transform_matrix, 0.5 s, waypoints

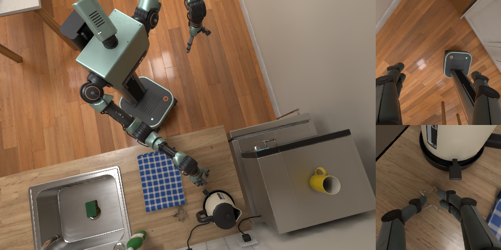R 762 -318 41, 50 -14 -85, -20 -98 4, 21, tips 0 -31 145, 12 5 146, -12 9 147. L 314 326 172, 0 0 -100, 0 -100 0, 126, tips 0 75 145, 12 -74 147, -12 -74 147. Camera 627 -266 1225, -9 14 -99, 85 52 0
right matrix: 0.843 -0.196 0.501 0.762 -0.146 -0.980 -0.139 -0.318 0.518 0.044 -0.854 0.041; gripper: 0.021; thumb: 0.000 -0.031 0.145; index: 0.012 0.005 0.146; middle: -0.012 0.009 0.147
left matrix: 1.000 0.000 -0.002 0.314 0.000 -1.000 0.000 0.326 -0.002 0.000 -1.000 0.172; gripper: 0.126; thumb: 0.000 0.075 0.145; index: 0.012 -0.074 0.147; middle: -0.012 -0.074 0.147

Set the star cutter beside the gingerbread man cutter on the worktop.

right matrix: 0.845 -0.205 0.494 0.755 -0.157 -0.978 -0.138 -0.323 0.511 0.039 -0.858 0.050; gripper: 0.006; thumb: 0.000 -0.024 0.144; index: 0.012 0.000 0.144; middle: -0.012 0.002 0.144
left matrix: 1.000 0.000 -0.001 0.314 0.000 -1.000 0.000 0.326 -0.001 0.000 -1.000 0.172
